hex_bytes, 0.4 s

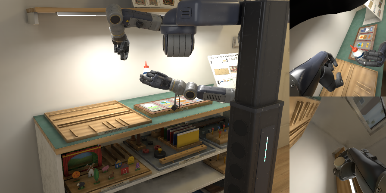R -6 289 1330, -71 -17 68, -63 -28 -73, 9, tips 15 35 124, 23 59 125, 6 59 125, -10 43 57, -22 42 52. L -96 197 1296, -1 100 0, -14 -1 -99, 11, tips 17 -28 106, 17 -66 108, 6 -43 74, -10 -41 66, -21 -39 60. Base. Camera 1337, 0 28 96, 100 1 0

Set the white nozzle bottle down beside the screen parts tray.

88793888D7A25B35AFFEA800800800800800800800800800800800800800800800800800800800800800E18800800800800800800800800800800800800800800800800800800
